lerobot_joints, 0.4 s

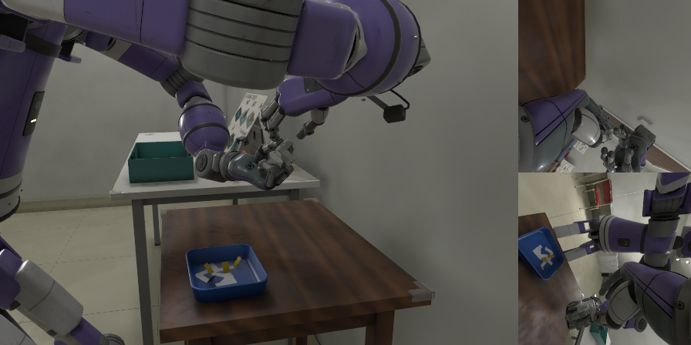R joints 96 36 -74 77 136 -95 -151, 455 -55 241, -2 76 -65, -99 6 10, 30, tips 15 25 125, 24 69 125, 7 70 125, -10 40 66. L joints 92 40 -123 101 -99 -53 -42, 456 -9 208, 17 -72 67, -61 46 64, 0, tips 15 -40 124, 24 -53 125, 6 -53 124, -10 -43 56. Torso joints 427. Base. Camera 256 -712 331, 21 95 -23, 98 -22 0
{"right_j1.pos": 96.2, "right_j2.pos": 36.3, "right_j3.pos": -73.6, "right_j4.pos": 76.8, "right_j5.pos": 136.0, "right_j6.pos": -95.1, "right_j7.pos": -150.8, "right_grip.pos": 31, "right_thumb_x.pos": 14.9, "right_thumb_y.pos": 24.7, "right_thumb_z.pos": 124.7, "right_index_x.pos": 23.6, "right_index_y.pos": 69.2, "right_index_z.pos": 125.3, "right_middle_x.pos": 6.6, "right_middle_y.pos": 69.5, "right_middle_z.pos": 125.3, "right_ring_x.pos": -9.9, "right_ring_y.pos": 40.4, "right_ring_z.pos": 66.1, "left_j1.pos": 91.9, "left_j2.pos": 39.7, "left_j3.pos": -123.4, "left_j4.pos": 100.9, "left_j5.pos": -99.1, "left_j6.pos": -52.9, "left_j7.pos": -42.3, "left_grip.pos": 0, "left_thumb_x.pos": 14.7, "left_thumb_y.pos": -39.8, "left_thumb_z.pos": 124.0, "left_index_x.pos": 24.0, "left_index_y.pos": -52.6, "left_index_z.pos": 125.2, "left_middle_x.pos": 6.2, "left_middle_y.pos": -53.4, "left_middle_z.pos": 124.2, "left_ring_x.pos": -10.0, "left_ring_y.pos": -43.1, "left_ring_z.pos": 56.0, "t1.pos": 426.6, "forward.pos": 0.0, "left.pos": 0.0, "turn_left.pos": 0.0}

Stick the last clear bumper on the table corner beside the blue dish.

{"right_j1.pos": 95.1, "right_j2.pos": 36.4, "right_j3.pos": -73.8, "right_j4.pos": 78.6, "right_j5.pos": 133.3, "right_j6.pos": -93.0, "right_j7.pos": -152.0, "right_grip.pos": 31, "right_thumb_x.pos": 15.1, "right_thumb_y.pos": 24.6, "right_thumb_z.pos": 124.7, "right_index_x.pos": 23.6, "right_index_y.pos": 69.2, "right_index_z.pos": 125.3, "right_middle_x.pos": 6.6, "right_middle_y.pos": 69.6, "right_middle_z.pos": 125.2, "right_ring_x.pos": -9.9, "right_ring_y.pos": 40.4, "right_ring_z.pos": 65.3, "left_j1.pos": 91.9, "left_j2.pos": 39.7, "left_j3.pos": -123.4, "left_j4.pos": 101.0, "left_j5.pos": -99.0, "left_j6.pos": -52.9, "left_j7.pos": -42.4, "left_grip.pos": 0, "left_thumb_x.pos": 15.8, "left_thumb_y.pos": -53.0, "left_thumb_z.pos": 119.0, "left_index_x.pos": 22.0, "left_index_y.pos": -45.1, "left_index_z.pos": 122.2, "left_middle_x.pos": 5.6, "left_middle_y.pos": -46.8, "left_middle_z.pos": 120.6, "left_ring_x.pos": -10.0, "left_ring_y.pos": -43.2, "left_ring_z.pos": 56.0, "t1.pos": 426.6, "forward.pos": 0.1, "left.pos": 0.1, "turn_left.pos": 0.0}
